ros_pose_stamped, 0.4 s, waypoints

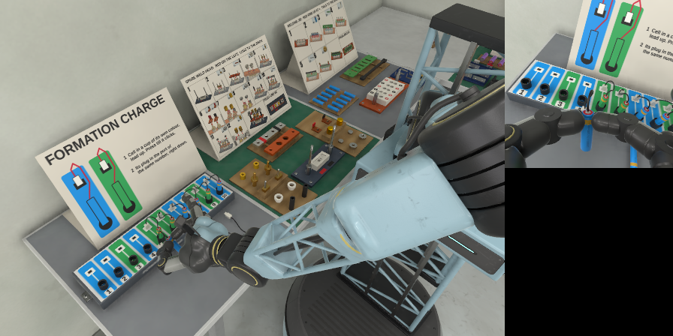R 568 -323 167, 19 -84 -51, -94 -31 16, 6, tips 0 -17 158, 30 101 174, 0 13 160, -30 100 173. Base. Camera 779 184 915, -48 -52 -70, -74 67 1
pose: {position: {x: 0.5676, y: -0.3228, z: 0.1672}, orientation: {x: 0.726, y: -0.476, z: 0.358, w: 0.343}}
gripper: {position: 0.0061}
thumb: {thumb_x: 0.0000, thumb_y: -0.0167, thumb_z: 0.1578}
index: {index_x: 0.0303, index_y: 0.1007, index_z: 0.1735}
middle: {middle_x: 0.0000, middle_y: 0.0128, middle_z: 0.1601}
ring: {ring_x: -0.0303, ring_y: 0.0999, ring_z: 0.1733}
base: {forward: 0.0000, left: 0.0000, turn_left: 0.000}

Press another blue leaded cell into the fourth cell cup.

pose: {position: {x: 0.5879, y: -0.3761, z: 0.1725}, orientation: {x: 0.590, y: -0.492, z: 0.435, w: 0.470}}
gripper: {position: 0.0000}
thumb: {thumb_x: 0.0000, thumb_y: -0.0130, thumb_z: 0.1558}
middle: {middle_x: 0.0000, middle_y: 0.0086, middle_z: 0.1581}
ring: {ring_x: -0.0303, ring_y: 0.1000, ring_z: 0.1733}
base: {forward: 0.0002, left: 0.0000, turn_left: 0.000}
